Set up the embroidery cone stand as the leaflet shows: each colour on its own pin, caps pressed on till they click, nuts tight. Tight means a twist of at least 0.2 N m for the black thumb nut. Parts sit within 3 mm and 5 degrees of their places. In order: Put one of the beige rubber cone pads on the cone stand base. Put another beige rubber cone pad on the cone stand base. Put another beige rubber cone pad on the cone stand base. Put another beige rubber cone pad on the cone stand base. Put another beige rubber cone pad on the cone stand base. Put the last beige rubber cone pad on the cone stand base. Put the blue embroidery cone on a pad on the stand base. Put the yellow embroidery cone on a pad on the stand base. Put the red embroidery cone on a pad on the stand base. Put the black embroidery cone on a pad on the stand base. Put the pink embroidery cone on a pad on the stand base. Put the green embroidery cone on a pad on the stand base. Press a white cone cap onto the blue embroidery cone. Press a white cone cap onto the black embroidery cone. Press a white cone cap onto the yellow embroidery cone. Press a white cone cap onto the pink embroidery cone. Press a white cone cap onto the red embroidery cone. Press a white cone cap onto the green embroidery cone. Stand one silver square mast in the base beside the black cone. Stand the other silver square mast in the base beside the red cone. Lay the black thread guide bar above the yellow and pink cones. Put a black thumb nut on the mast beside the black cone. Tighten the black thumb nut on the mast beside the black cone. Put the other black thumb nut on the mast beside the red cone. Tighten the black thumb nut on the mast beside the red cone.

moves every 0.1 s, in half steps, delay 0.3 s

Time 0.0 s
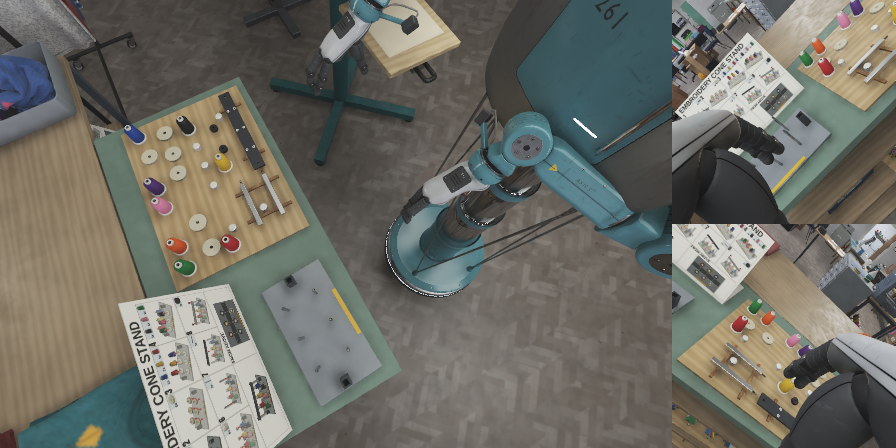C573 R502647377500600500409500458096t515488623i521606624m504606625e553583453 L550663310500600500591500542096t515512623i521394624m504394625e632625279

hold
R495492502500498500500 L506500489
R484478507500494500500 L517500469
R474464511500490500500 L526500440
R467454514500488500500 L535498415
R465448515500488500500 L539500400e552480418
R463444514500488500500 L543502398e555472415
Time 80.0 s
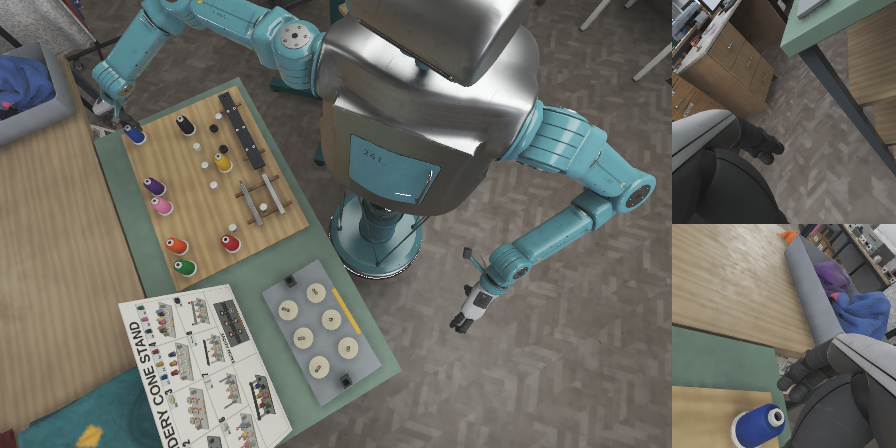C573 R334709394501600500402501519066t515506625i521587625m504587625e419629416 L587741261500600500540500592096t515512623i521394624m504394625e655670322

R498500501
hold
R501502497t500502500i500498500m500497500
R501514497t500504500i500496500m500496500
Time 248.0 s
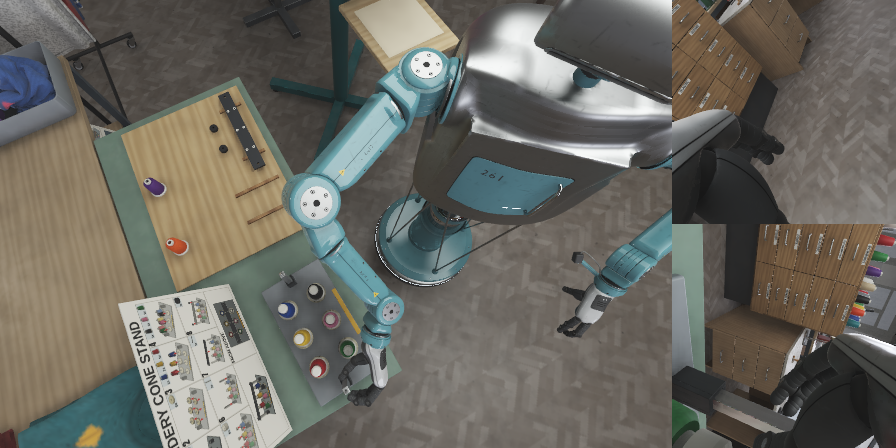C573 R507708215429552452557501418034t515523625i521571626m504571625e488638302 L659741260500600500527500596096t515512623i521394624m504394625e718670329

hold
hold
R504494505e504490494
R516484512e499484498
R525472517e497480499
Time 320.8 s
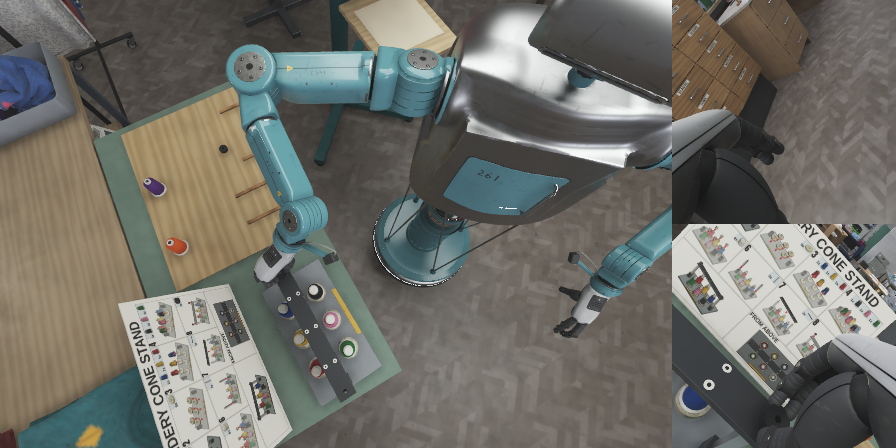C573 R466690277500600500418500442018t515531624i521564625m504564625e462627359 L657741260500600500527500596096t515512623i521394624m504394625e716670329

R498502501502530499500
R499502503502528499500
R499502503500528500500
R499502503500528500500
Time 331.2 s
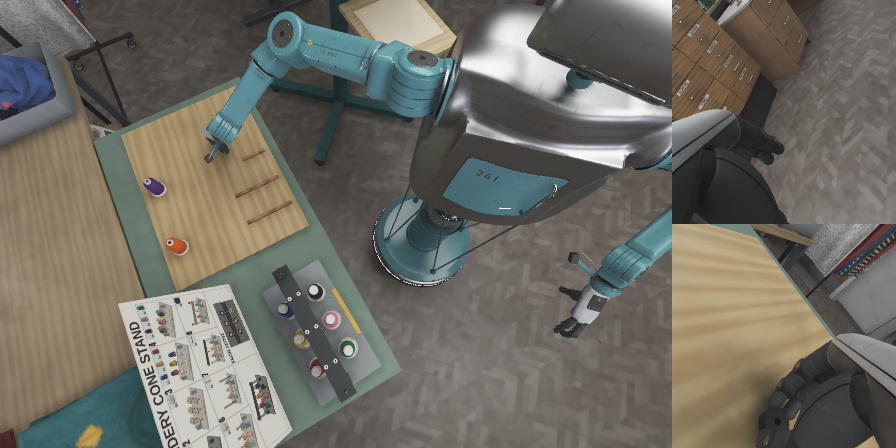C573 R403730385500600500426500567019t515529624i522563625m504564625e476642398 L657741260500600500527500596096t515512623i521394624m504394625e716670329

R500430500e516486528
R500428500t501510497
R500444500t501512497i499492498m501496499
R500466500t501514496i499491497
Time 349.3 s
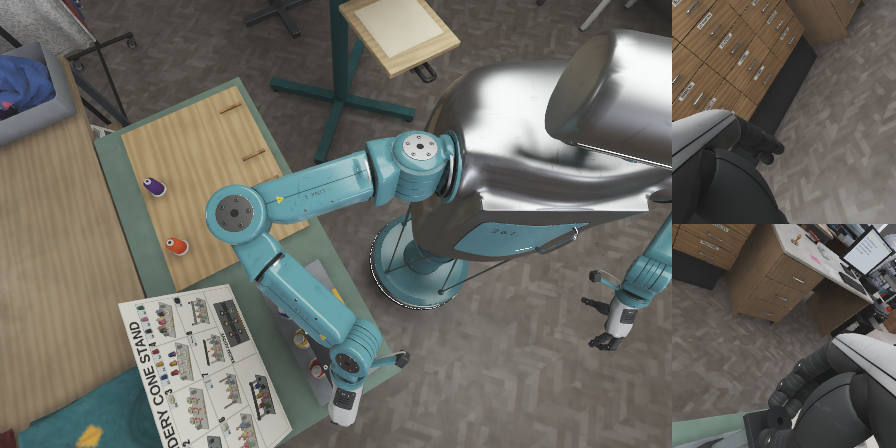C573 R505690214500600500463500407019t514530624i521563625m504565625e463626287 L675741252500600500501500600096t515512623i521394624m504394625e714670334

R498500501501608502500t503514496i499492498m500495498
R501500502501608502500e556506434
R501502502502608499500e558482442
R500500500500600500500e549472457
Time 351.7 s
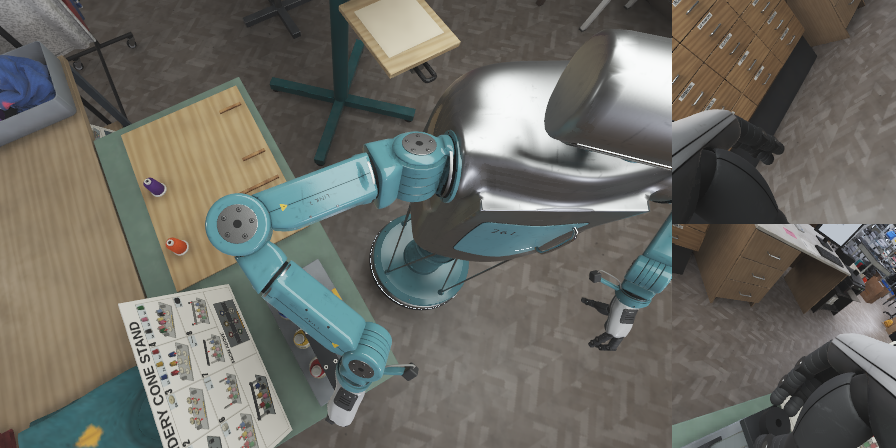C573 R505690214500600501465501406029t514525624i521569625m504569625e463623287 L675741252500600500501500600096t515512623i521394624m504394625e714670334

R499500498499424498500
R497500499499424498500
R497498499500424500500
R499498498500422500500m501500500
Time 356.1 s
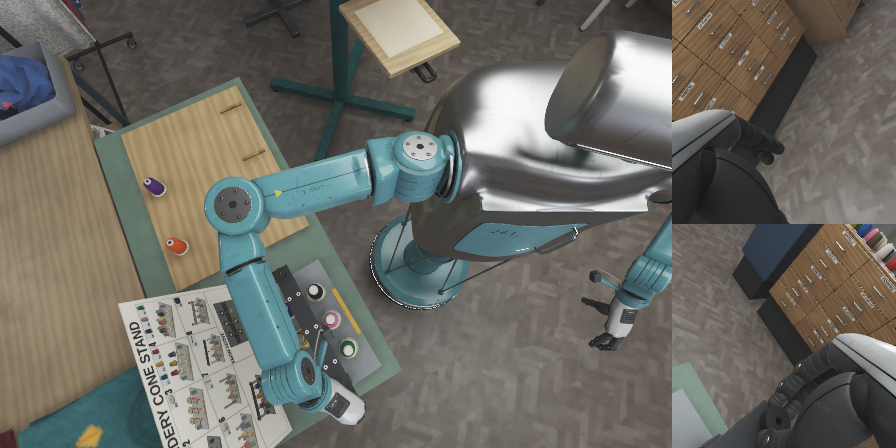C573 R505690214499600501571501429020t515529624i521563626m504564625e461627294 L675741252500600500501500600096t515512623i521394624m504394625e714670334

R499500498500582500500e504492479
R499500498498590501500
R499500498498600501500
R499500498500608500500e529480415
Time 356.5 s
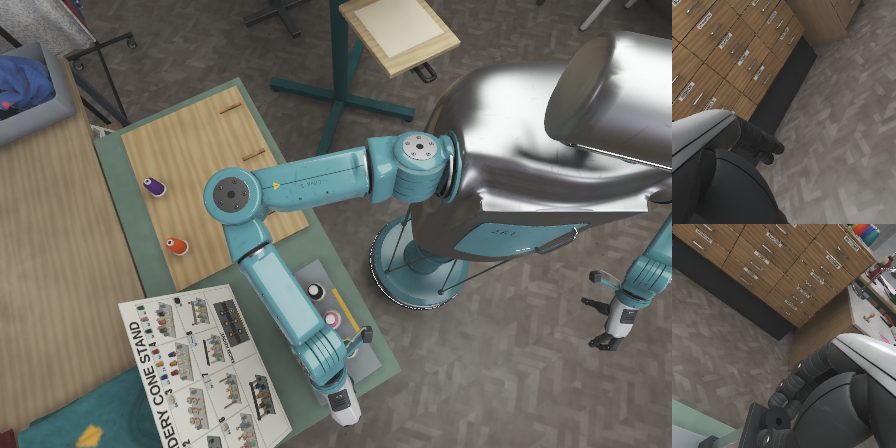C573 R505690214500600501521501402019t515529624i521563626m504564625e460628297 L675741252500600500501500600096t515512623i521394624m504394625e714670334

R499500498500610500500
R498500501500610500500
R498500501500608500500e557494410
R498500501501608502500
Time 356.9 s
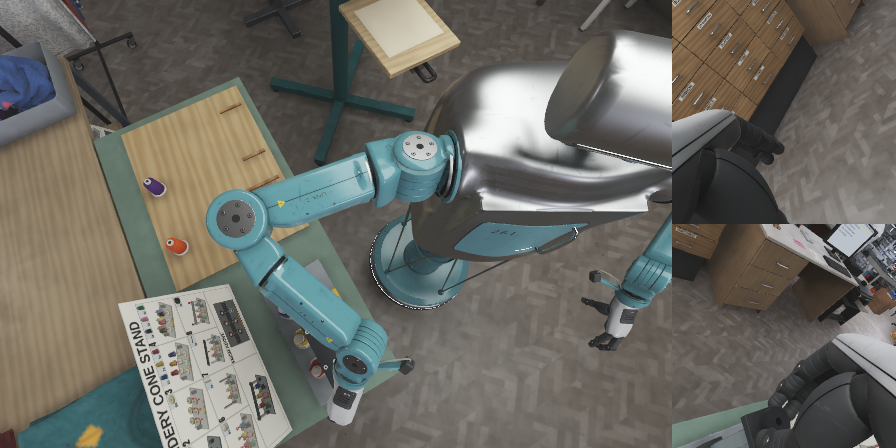C573 R505690214500600500453501412019t515529624i521563626m504564625e464625285 L675741252500600500501500600096t515512623i521394624m504394625e714670334

R500500500501608502500
R501502502501608502500e555492441
R499502503500606500500e555468450
R498500501500580500500t501517495i500489497
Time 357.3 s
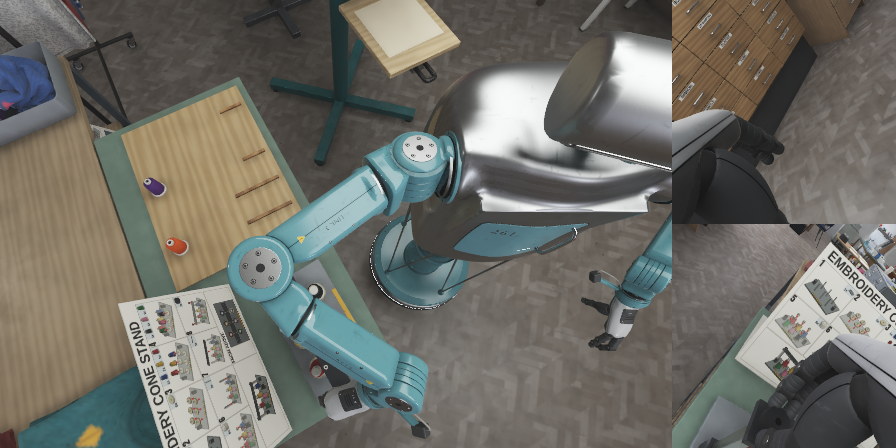C573 R505690214501600500404501472019t515529624i521563626m504564625e475624266 L675741252500600500501500600096t515512623i521394624m504394625e714670334

R500500500500538500500
R500500500500510500500
Rt501512497i499492498m500496499
Rt501511497i499493498
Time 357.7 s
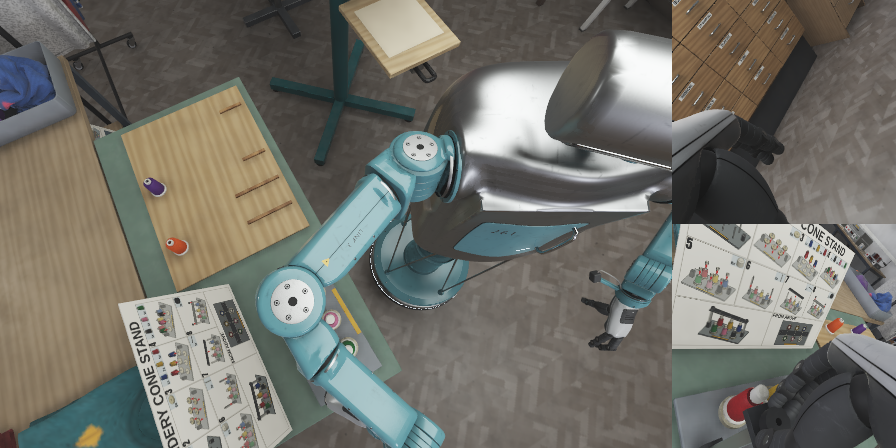C573 R505690214500600500409500542019t515529624i521563625m504564625e485621256 L675741252500600500501500600096t515512623i521394624m504394625e714670334

R500500500500496500500t500505499i500496499m500498499
R498500501500492500500t501500500i500499500m500500499
R500500500500484500500t500499500i500501500m500501500e497492503
R500500500500472500500t500499500i500502500m500502500
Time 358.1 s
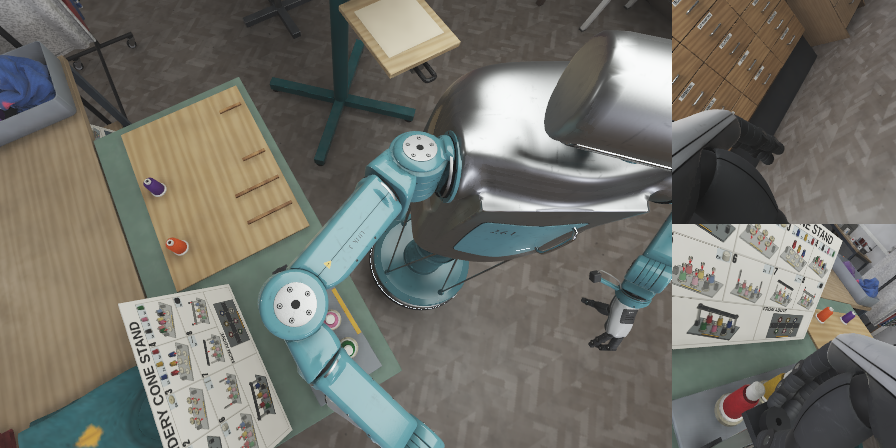C573 R505690214500600500411500546020t515529624i522563626m504564626e485621255 L675741252500600500501500600096t515512623i521394624m504394625e714670334

R500500500500446500500t500499499i500502499m500503500
R500500500500416500500t500497500i500503500m500504500e465484535
R500500500500396500500t500496500i500505500
R501500502500392500500t500497500
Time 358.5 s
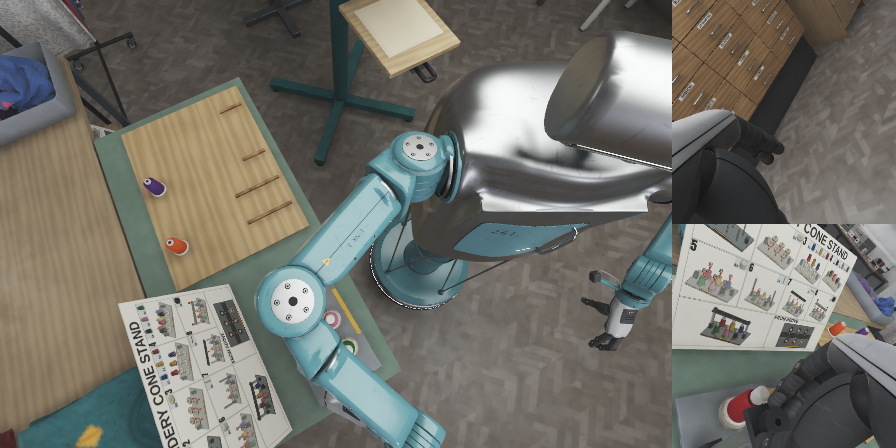C573 R505690214500600500406500535023t515527625i522564626m504565625e484620256 L675741252500600500501500600096t515512623i521394624m504394625e714670334

R501500502500392500500t500499500e441502576
R501500502499390498500t500501500i499501500e436516589
R500500500499390498500
R498500501500390500500
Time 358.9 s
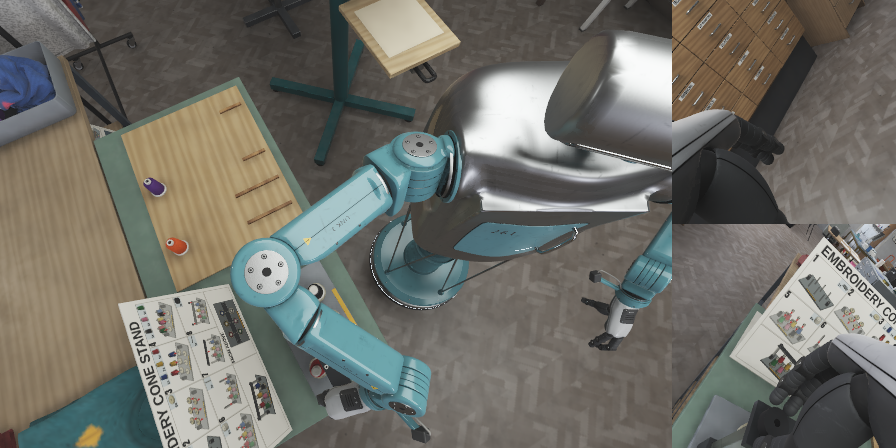C573 R505690214500600500409500458031t515523624i522569626m504569625e476618266 L675741252500600500501500600096t515512623i521394624m504394625e714670334

R498500501500394500500
R498500501499402498500
R498500501499410498500
R498500501499416498500
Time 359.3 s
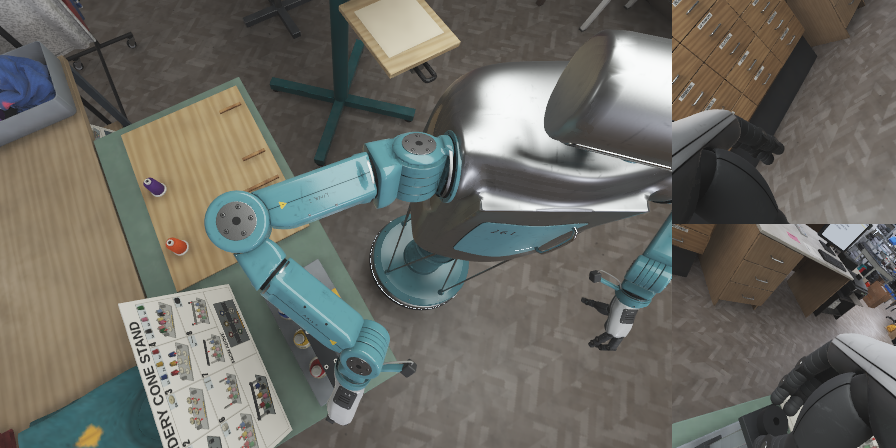C573 R505690214499600501467501405030t515524624i521569626m504569625e464622285 L675741252500600500501500600096t515512623i521394624m504394625e714670334

R497500499499422498500
R497498497499424498500
R497498499500424500500
R499500498500424500500
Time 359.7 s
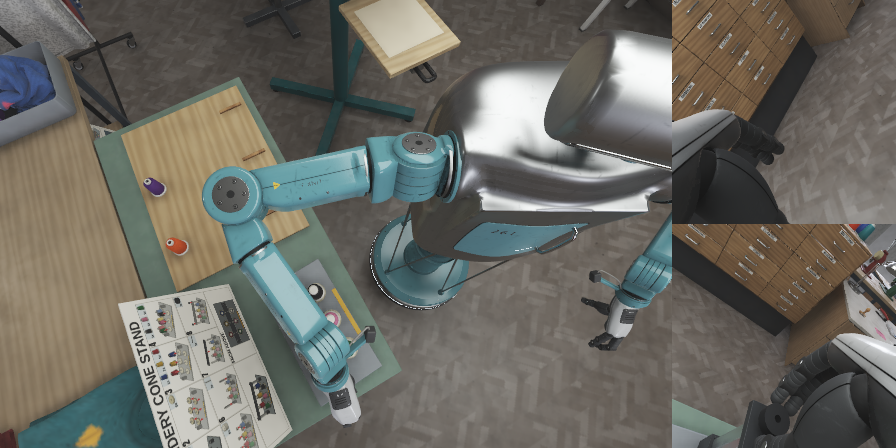C573 R505690215499600500531501405030t515524624i521569626m504569625e460626297 L675741252500600500501500600096t515512623i521394624m504394625e714670334

R500502500500418500500
R500500500500408500500
R500498500500398500500
R502500499500392500500
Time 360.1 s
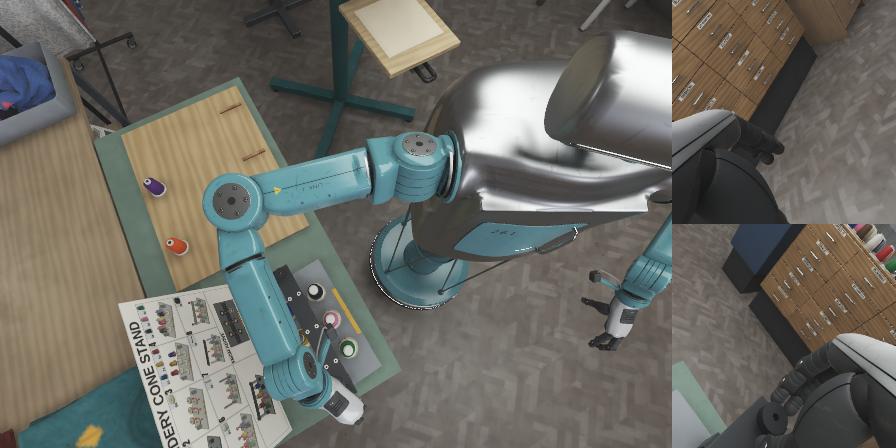C573 R504690214499600500576501435030t515524624i521569626m504569625e461626294 L675741252500600500501500600096t515512623i521394624m504394625e714670334

R502500499500388500500
R500500500502388499500e558502407
R500500500501390502500
R499500498501390502500e566498421
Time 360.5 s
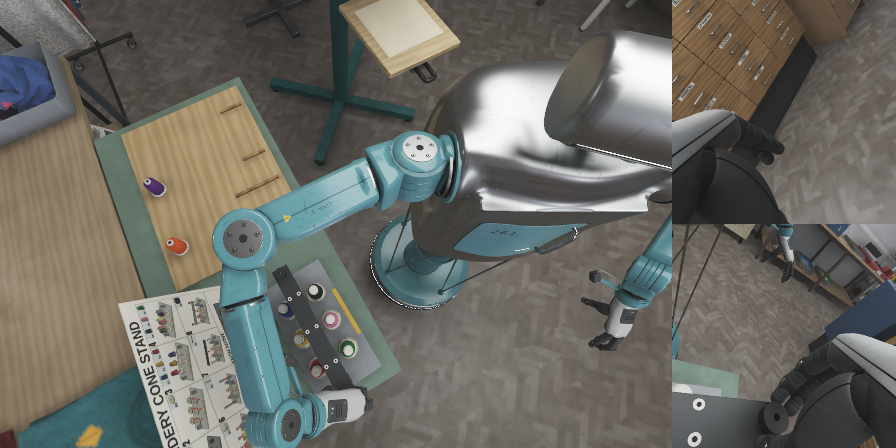C573 R504690214500600499600500504030t515524624i521570626m504569625e466625279 L675741252500600500501500600096t515512623i521394624m504394625e714670334

R497500499501388502500
R497502499499388503500e556494447
R500502500499388503500
R500500500500388504500e534486474
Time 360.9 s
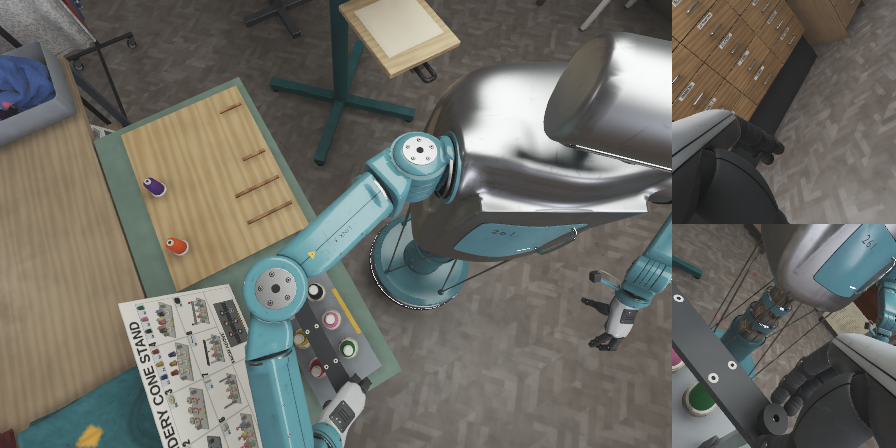C573 R504690214501600500566499575030t515524624i521570626m504569625e478626262 L675741252500600500501500600096t515512623i521394624m504394625e714670334

R497500499500406504500
R497498499499448503500
hold
hold
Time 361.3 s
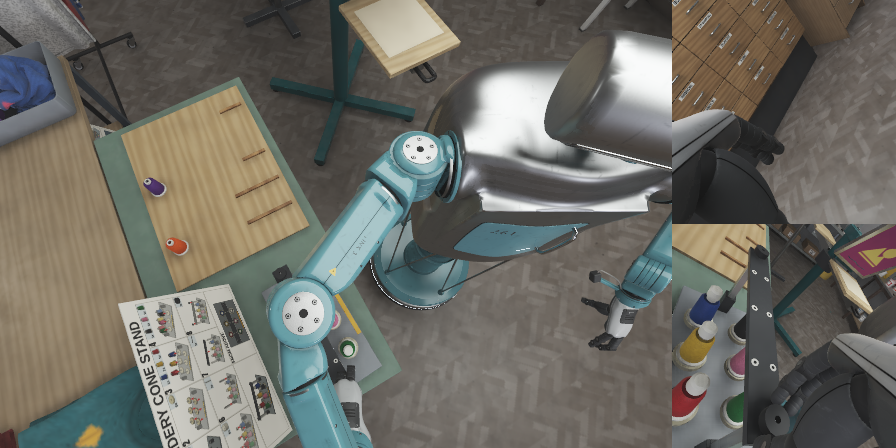C573 R504690214501600500492500600030t515524624i521570626m504569625e487625253 L675741252500600500501500600096t515512623i521394624m504394625e714670334

hold
R503502501500504500500t500505500i500494500m500495500
R503502501500508500500t500511500i500488500m500490500
R503502501500518500500t500503499i500497499m500499499
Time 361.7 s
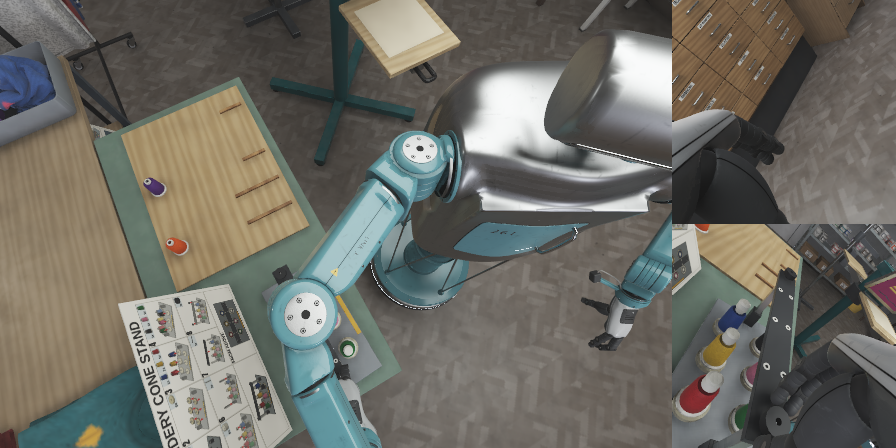C573 R504690214500600500478500598030t515524624i521570626m504569625e488624252 L675741252500600500501500600096t515512623i521394624m504394625e714670334

R500500500500526500500t501507498i500495498m500499499
R500502500500532500500t502514495i500492496m500498498e498500501
R500502500500540500500t502516496i500490497m500496499
R500500500500566500500
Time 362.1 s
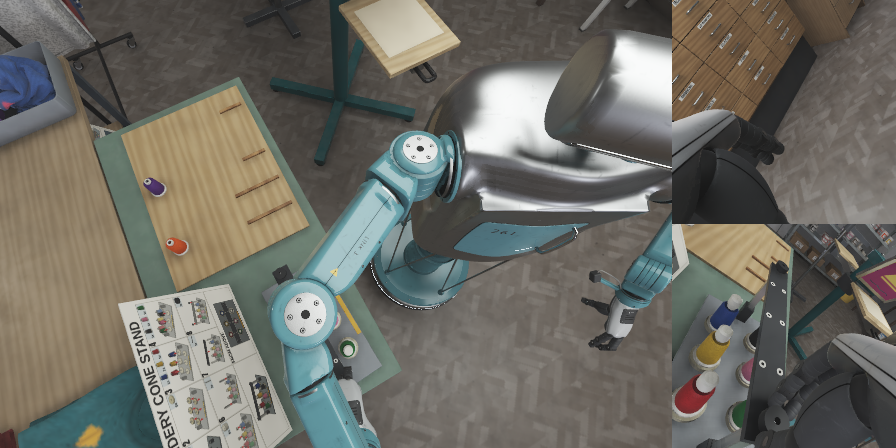C573 R505690214500600500487500599022t515527625i521565626m504565625e488624253 L675741252500600500501500600096t515512623i521394624m504394625e714670334

R501500502500592500500i499490497m501496499
R501500502500604500500e457506536
R501500502500608500500
R500500500499608498500e441500561
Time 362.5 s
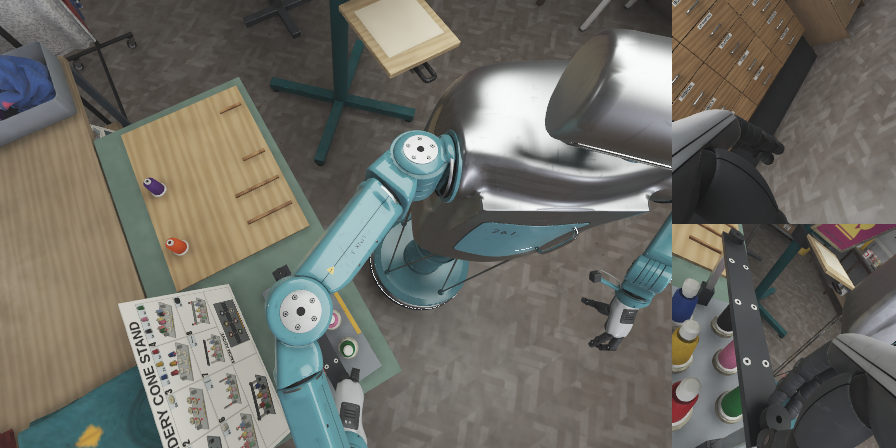C573 R505690214500600500527500596020t514530624i522564625m504565625e487625254 L675741252500600500501500600096t515512623i521394624m504394625e714670334

R500500500499608498500
R501500502499608498500
R501500502499608498500e444498588
R500500500500608500500
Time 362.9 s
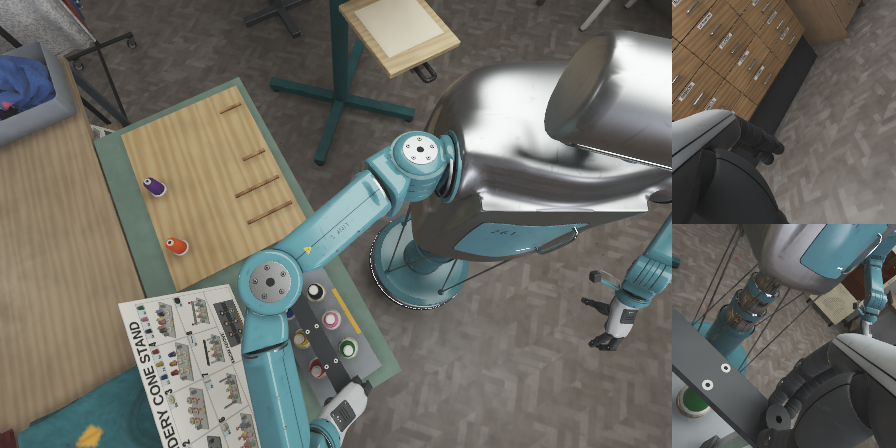C573 R505690214499600500587501549020t514530624i522564625m504565625e476626264 L675741252500600500501500600096t515512623i521394624m504394625e714670334

R500500500500606500500t504514496
R501502502499596498500
R501502502497588499500
R500502500500582500500
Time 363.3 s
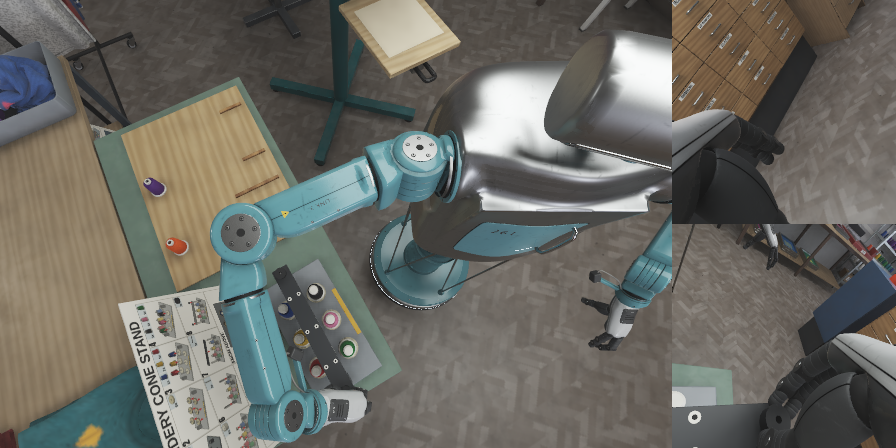C573 R505690214499600500598501482020t514530624i522564625m504565625e465626282 L675741252500600500501500600096t515512623i521394624m504394625e714670334

R500502500500580500500
R503502501500578500500
R501502502500578500500
R500502500500580500500
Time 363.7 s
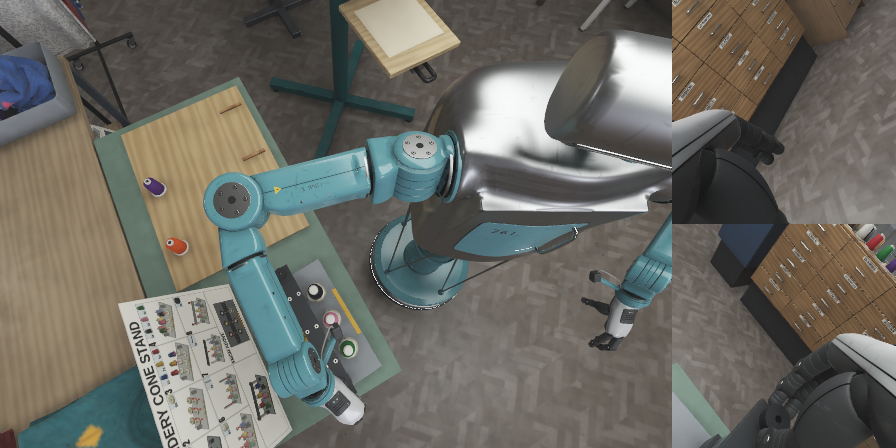C573 R505690214500600501561501421020t516530624i522564625m505564625e460627295 L675741252500600500501500600096t515512623i521394624m504394625e714670334

R499500498500586500500
R499500498500594500500
R499500498500604500500
R499500498500608500500
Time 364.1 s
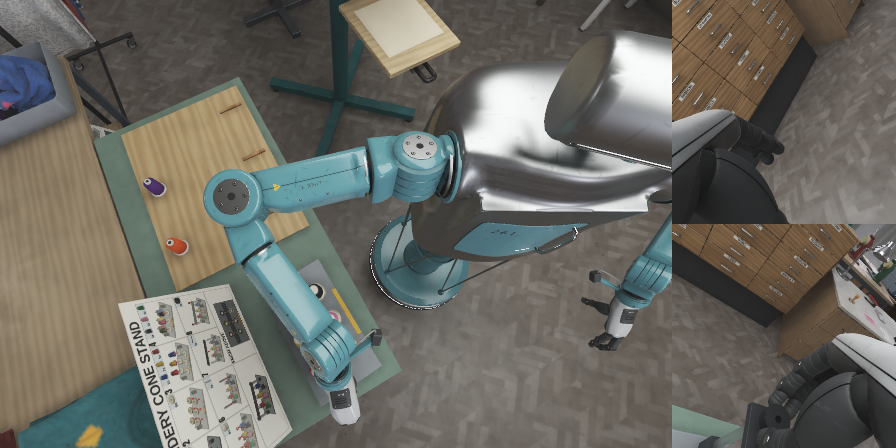C573 R505690215500600501508501400020t516530624i522564625m505564625e460628297 L675741252500600500501500600096t515512623i521394624m504394625e714670334

R499500498500610500500
R500500500501610502500e556488399
R500500500501610502500
R500500500501608502500e561498419
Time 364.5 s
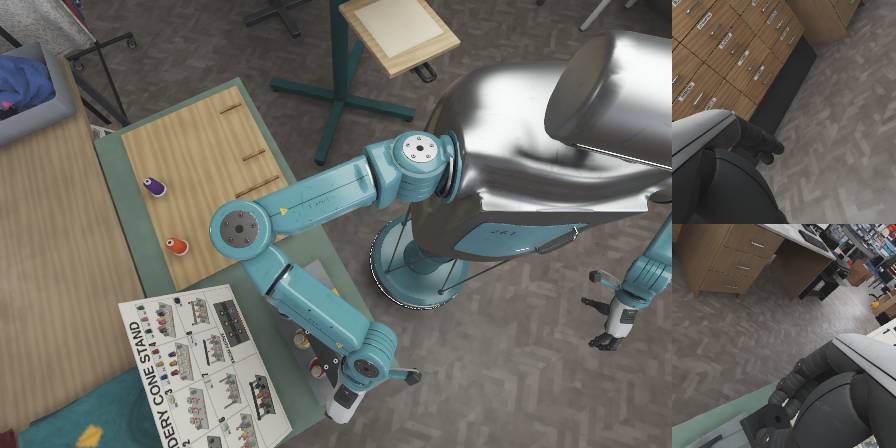C573 R505690214501600500438501421020t516530624i522564625m505564625e464627283 L675741252500600500501500600096t515512623i521394624m504394625e714670334

R501502502503608501500e559494430
R501500502503608501500e556476443
R500500500502602499500e555460452
R500500500500564500500
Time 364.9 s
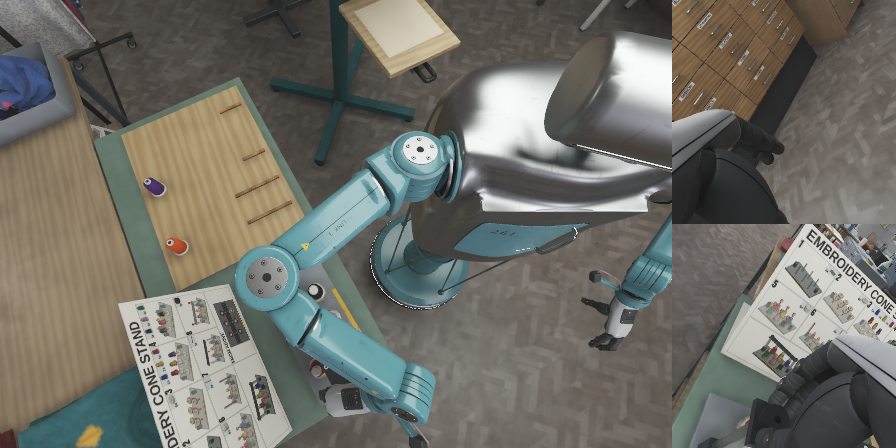C573 R505690214501600499402500479020t516530624i522564625m505564625e475625265 L675741251500600500501500600096t515512623i521394624m504394625e714670334

R500500500500524500500
hold
Rm500496498
Rt501511497i499493498
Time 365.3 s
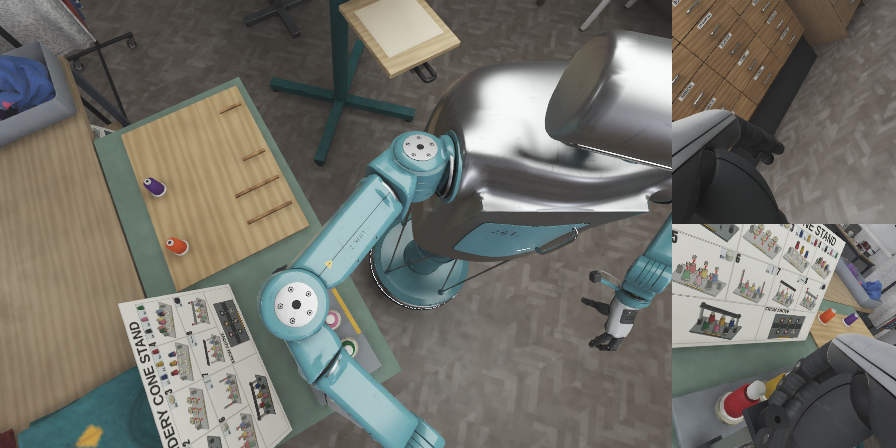C573 R505690214500600500411500545020t516530624i522564625m505564625e485620255 L675741251500600500501500600096t515512623i521394624m504394625e714670334

R498500501500496500500t500504499i500498499m500499499
R500500500500490500500t500499500i500501500m500501500
R500500500500478500500t500499500i500501500m500502500
R500498500500464500500t500498500i500502500m500502500e490486511
R500498500498434501500t500498500i500502500m500503500
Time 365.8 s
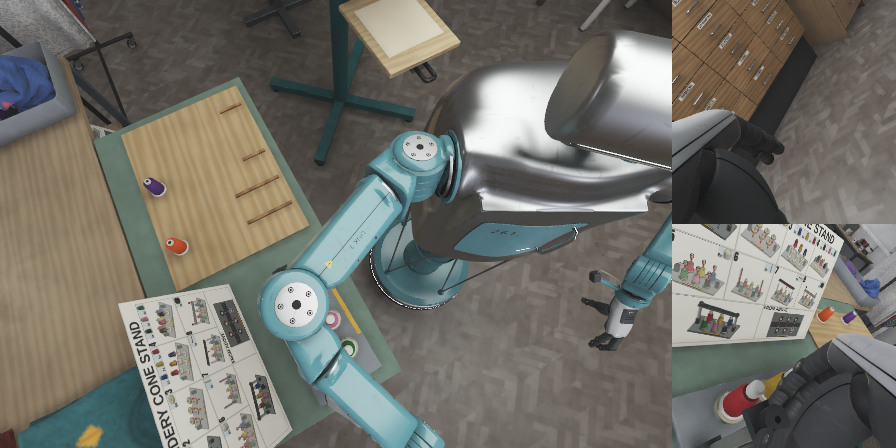C573 R505690214501600500411500546020t516529624i521564625m504564624e485620255 L675741252500600500501500600096t515512623i521394624m504394625e714670334

R500498500498406501500t500497500i500503500
R501500502500392500500i500502500e451492552
R501500502500390500500
R501500502500390500500t499499500m500501501
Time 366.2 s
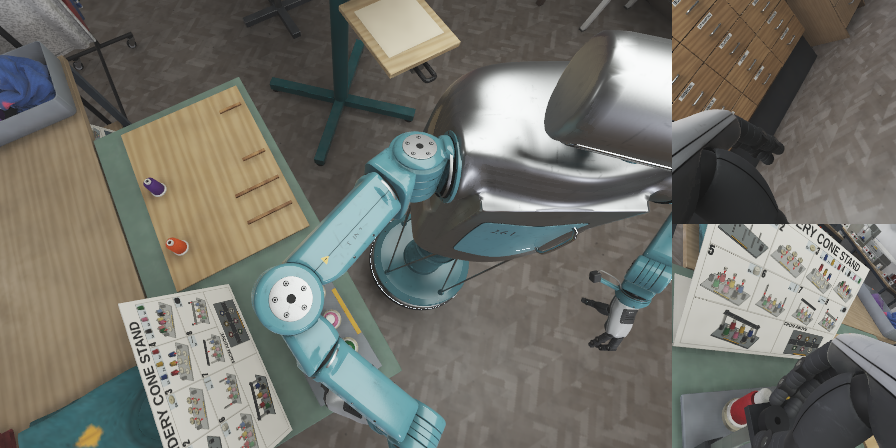C573 R505690214500600500402500518025t516527624i522567625m504567624e483618258 L675741251500600500501500600096t515512623i521394624m504394625e714670334

R501502502500392500500
R500500500499392498500
R500500500499392498500e452542606
R498500501499396498500
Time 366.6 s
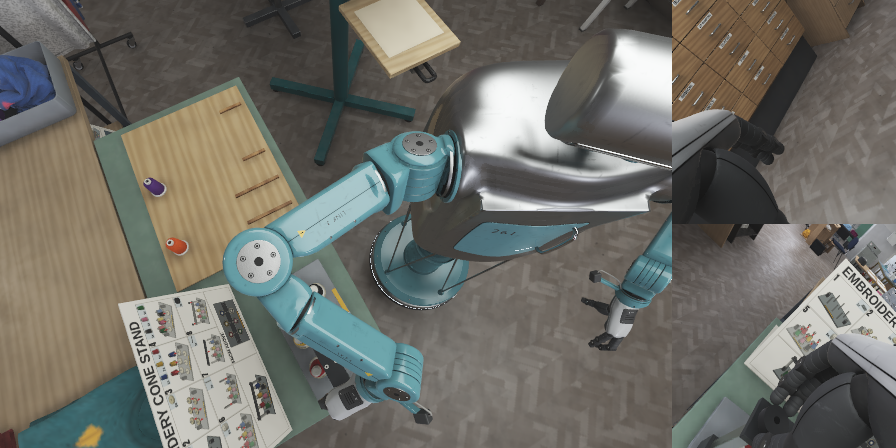C573 R505690214500600500419500442029t516525624i522569625m504568625e471618272 L675741252500600500501500600096t515512623i521394624m504394625e714670334

R496502500500404500500
R497500499499412498500
R497500499499420498500
R497498499499424498500
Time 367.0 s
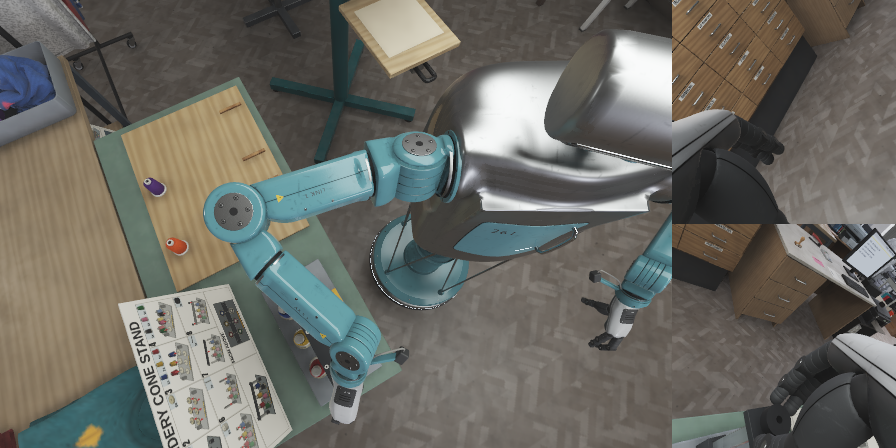C573 R506690215500600501475501403030t515524624i522569625m504569626e461625292 L675741252500600500501500600096t515512623i521394624m504394625e714670334

R497500499500424500500
R497500499500424500500
R499500498500424500500
R500500500500416500500
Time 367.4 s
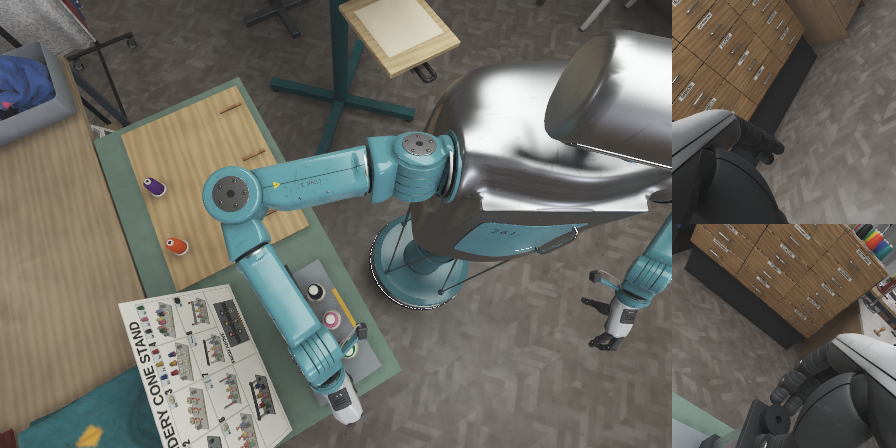C573 R505690215500600500543501410030t515524624i522569625m504569626e460627298 L675741252500600500501500600096t515512623i521394624m504394625e714670334

R502500499500406500500
R502498499499396498500
R502498499499392498500e542496407
R500500500500390500500
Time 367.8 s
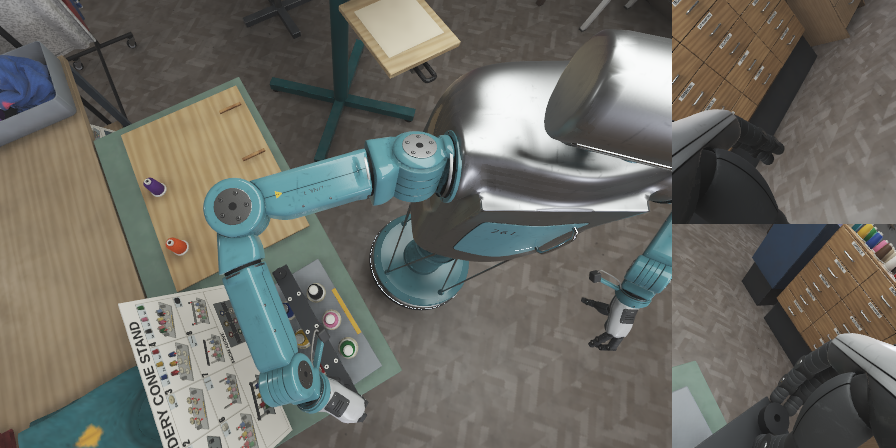C573 R504690215499600500585501447030t515524624i522569625m504569626e462626291 L675741252500600500501500600096t515512623i521394624m504394625e714670334

R500500500501390502500
R498502501501388502500e564500413
R499500498501388502500
R499500498499390503500e561492436
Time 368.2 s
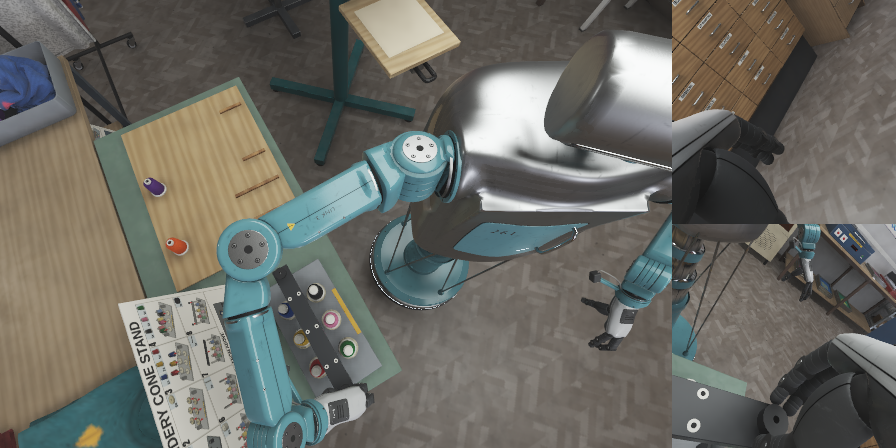C573 R505690214501600499598500521030t515524624i522569625m504569626e469626273 L675741252500600500501500600096t515512623i521394624m504394625e714670334

R500500500500390504500
R498500501500388504500
R497500499499388503500e531486476
R497500499499416503500
